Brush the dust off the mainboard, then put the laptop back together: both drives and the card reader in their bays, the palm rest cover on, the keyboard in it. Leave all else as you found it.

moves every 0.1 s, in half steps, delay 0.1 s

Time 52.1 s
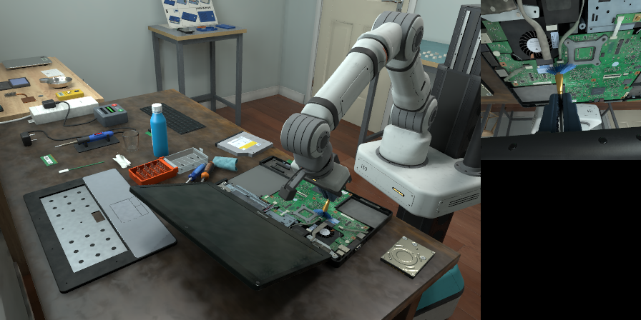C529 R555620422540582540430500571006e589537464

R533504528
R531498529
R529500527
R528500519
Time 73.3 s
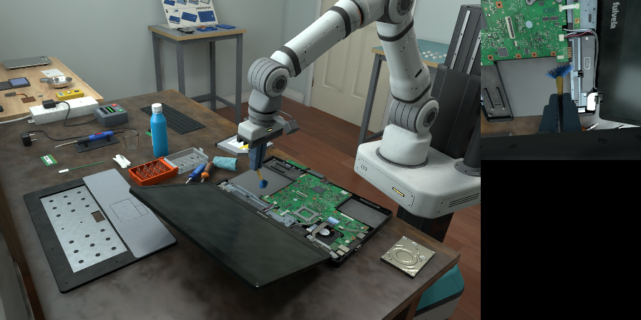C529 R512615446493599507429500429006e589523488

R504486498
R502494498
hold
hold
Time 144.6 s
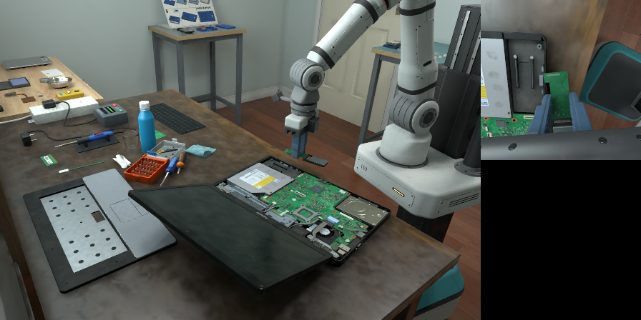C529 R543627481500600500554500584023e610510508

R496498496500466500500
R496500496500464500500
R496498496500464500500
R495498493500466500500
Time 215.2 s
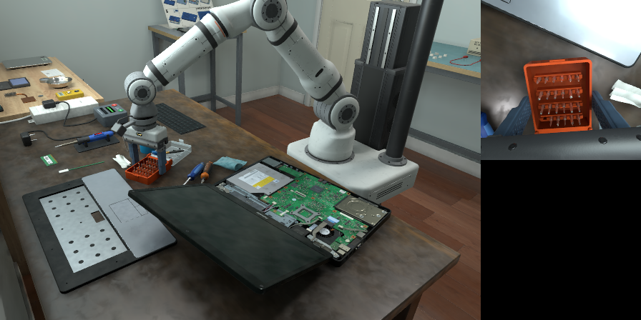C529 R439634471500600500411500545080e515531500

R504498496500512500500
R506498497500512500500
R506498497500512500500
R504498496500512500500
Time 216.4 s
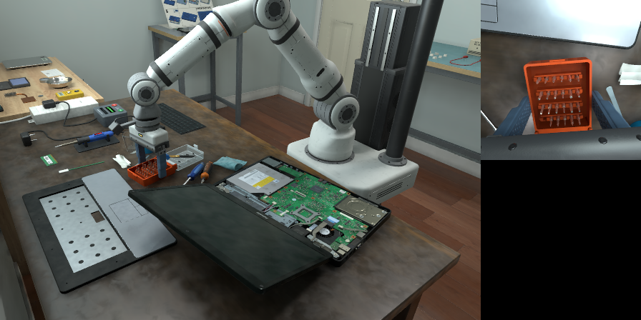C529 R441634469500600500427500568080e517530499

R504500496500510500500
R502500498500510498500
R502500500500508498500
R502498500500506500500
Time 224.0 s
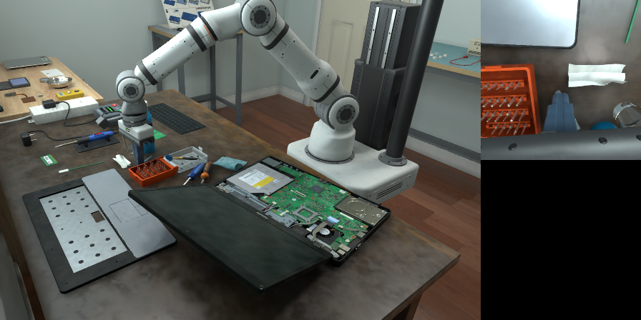C529 R430636481500600500432500573000e509535504

R506502497500514500500
R507502495500512500500
R507502495500512500500
R506500497500512500500
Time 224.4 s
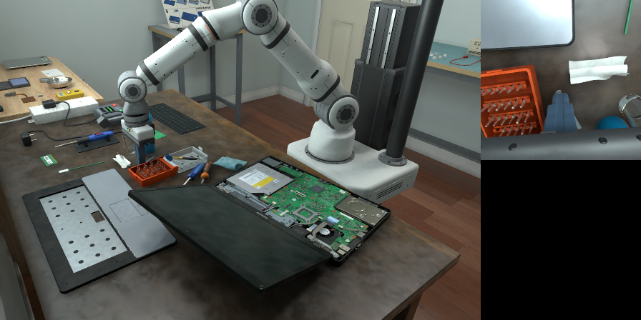C529 R431636480499600500440499580000e510534504

R506502497500512498500
R506502497500512500500
R506502497500512500500
R506502497498510500500
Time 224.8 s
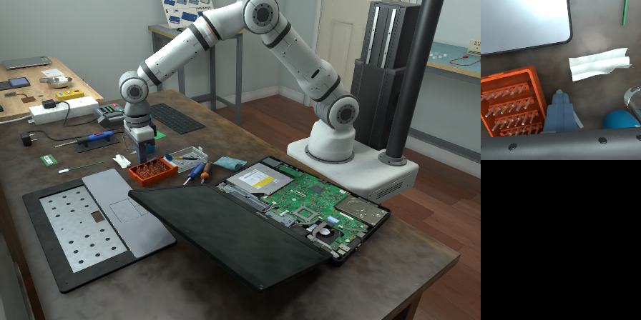C529 R432636480499600501447499585000e511533503

R504502498498508500500
R504500500500506500500
hold
hold
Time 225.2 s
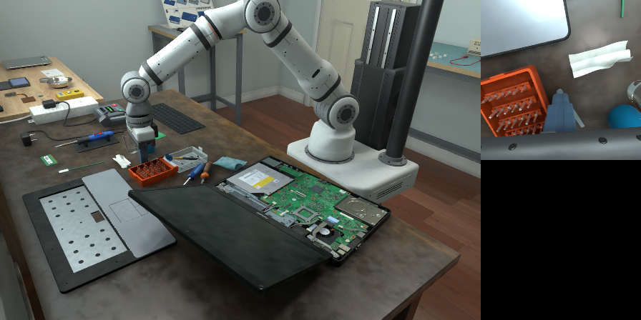C529 R433636479499600500451500587000e511533503

R500500500
R500496500
R500488500
R500476498
R500466498
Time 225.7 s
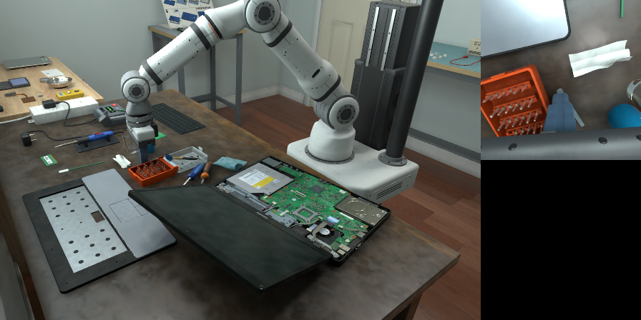C529 R433635479500600500451500587000e512532503

R500456500
R500450500500500500540
R500448500500500500540
R500450498500500498540
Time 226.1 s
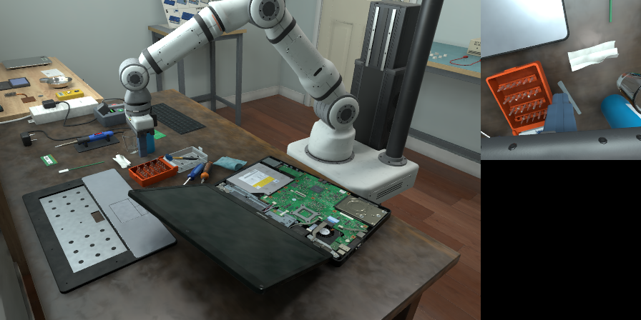C529 R433625479499600500451500587002e515529504

R500450500500498498540
R500450502500494500539
R501448508500488500500
R501450512500482500500
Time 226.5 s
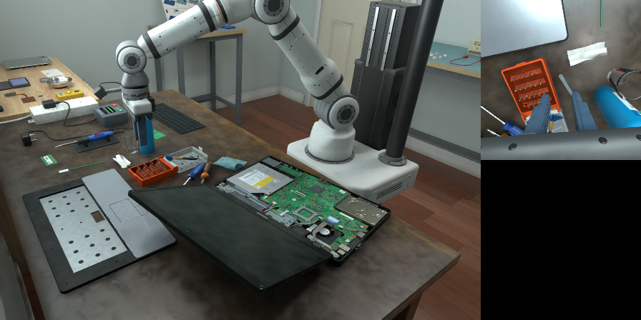C529 R433614479500600500448500585038e518527506

R499450514500476500500
R499448514500472498500
R498448516500472498500
R498450518500472500500
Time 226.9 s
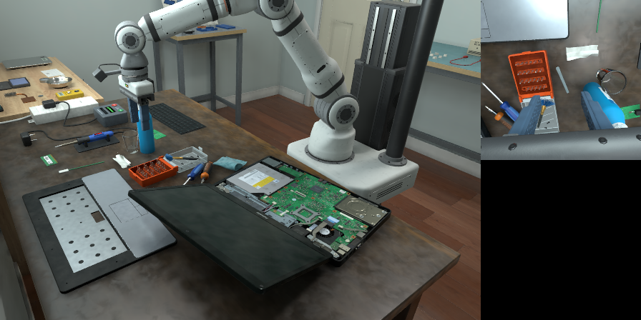C529 R433603482500600500433500574055e520525508

R498454520500470500500
R496464522500470500500
R495476528500472500500
R494484534500472500500
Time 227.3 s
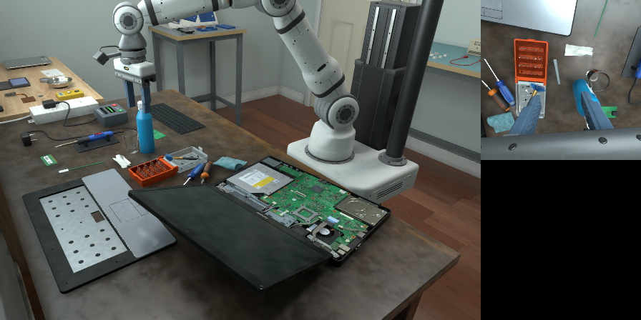C529 R432594487500600500418500558055e521524510

R496490540500472500500
R496498542500472500500
R496500542500472500500
R496498540500472500500
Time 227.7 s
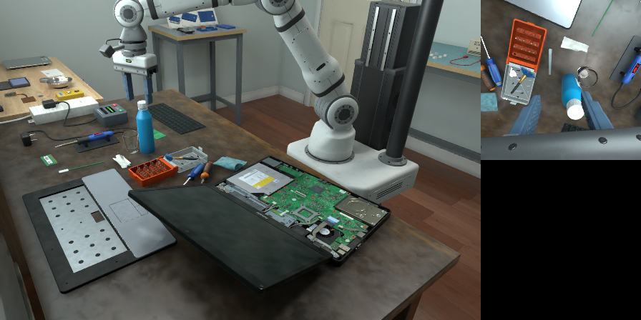C529 R431593496500600500408500539055e521523513

R496498536500476500500
R497500530500480500500
R498502522500484500500
R500502514500490500500
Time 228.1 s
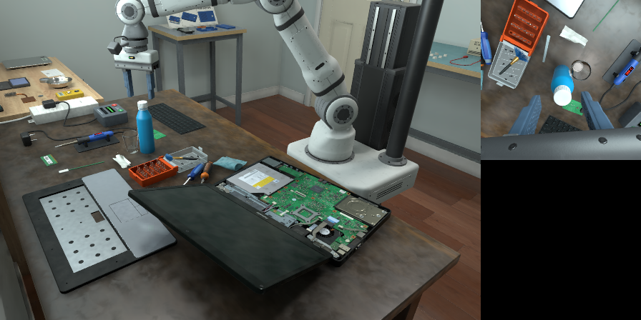C529 R430593503501600500403501522055e521523516

hold
hold
hold
hold
R500504500
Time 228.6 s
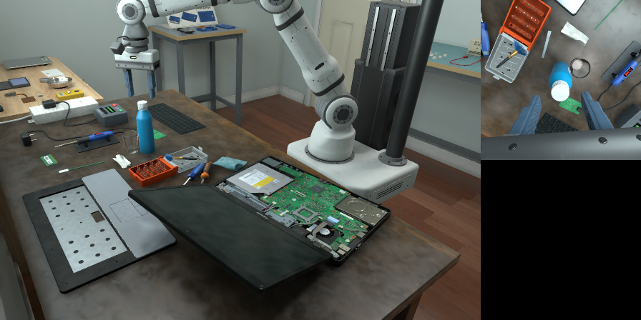C529 R430593504501600500402501520055e521523516

R500508500
R500510500
R500510500
R500510500502500500500
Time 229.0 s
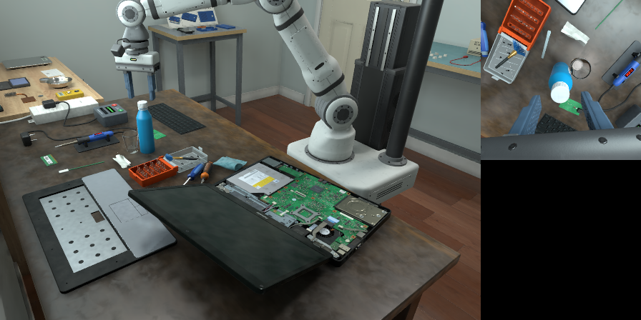C529 R430595504501600500402501520055e521523516

R500510498
R500510498
R502512500
R502512500
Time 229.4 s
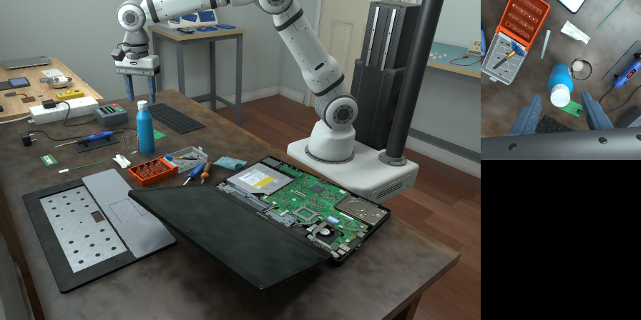C529 R430597504501600500402500520055e521523516

R500510500
R498512500
R498512500
R500510498
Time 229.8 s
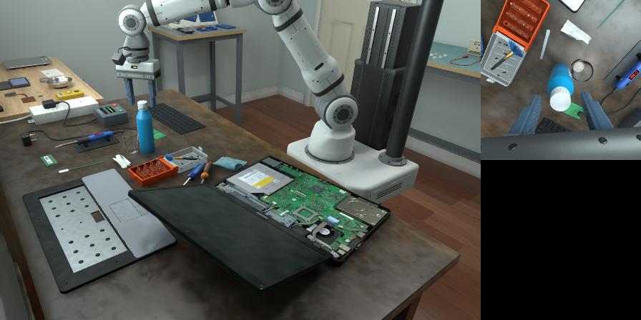C529 R430600504501600500402500520055e520524516

R500508498
R500508500
hold
R500502500
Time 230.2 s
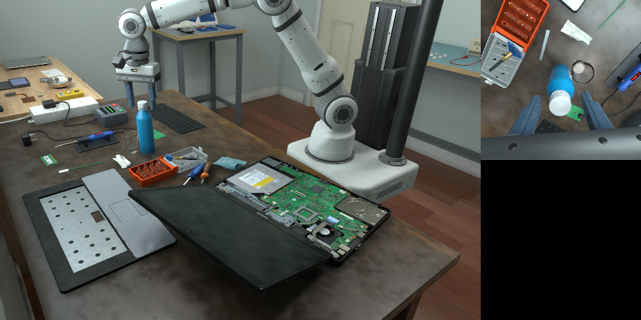C529 R430601503501600500402500520055e520524516

hold
hold
R500500500500500500495
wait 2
R502500500500500500495
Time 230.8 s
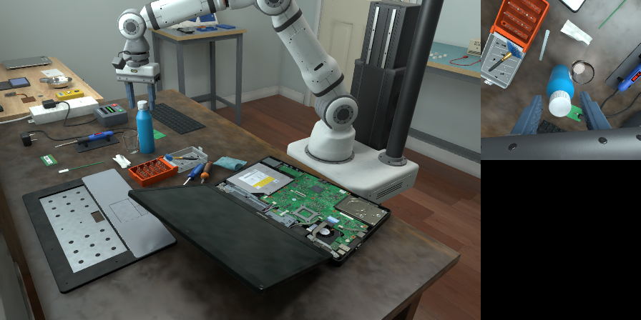C529 R430602503501600500402500520050e520524516

hold
R500498500500500500495
hold
R500500500500500500495
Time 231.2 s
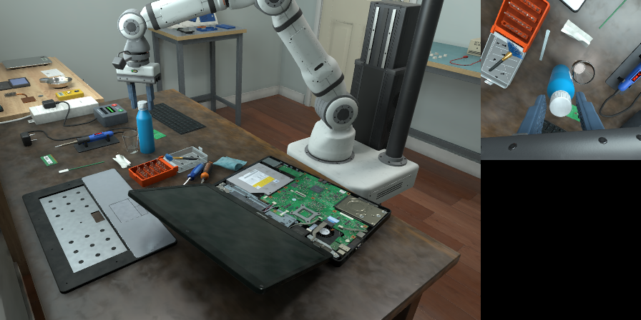C529 R430601503501600500402500520040e520524516

hold
R500500500500500500495
hold
R500500500500500500495
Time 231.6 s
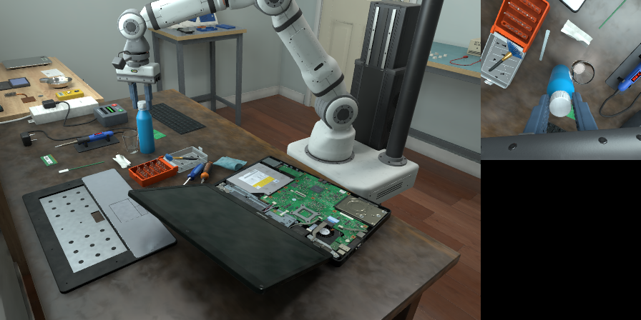C529 R430602503501600500402500520030e520524516

hold
R500500502500500500495
hold
hold
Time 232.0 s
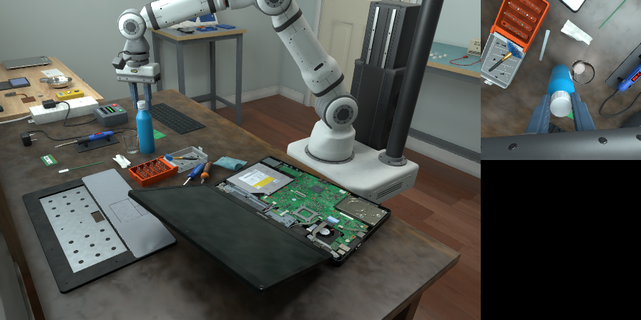C529 R430602503501600500402500520027e520524516

hold
hold
R502498500
R502498498
